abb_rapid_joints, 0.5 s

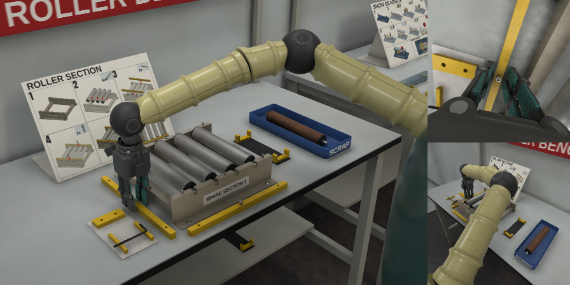R joints 110 -1 66 72 -62 -75 76, 792 228 29, 0 0 -100, -20 -98 0, 30. Torso joints 505. Camera -59 959 783, 55 -69 -47, -78 -62 -1
MoveAbsJ [110.4,-0.8,65.8,72.1,-62.0,-74.7,76.3], vmax, fine, tool0;
g_MoveTo 29.7;
Set_torso [505.5];

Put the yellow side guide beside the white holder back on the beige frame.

MoveAbsJ [110.4,-0.8,65.7,72.0,-62.0,-74.7,76.3], vmax, fine, tool0;
g_MoveTo 0.0;
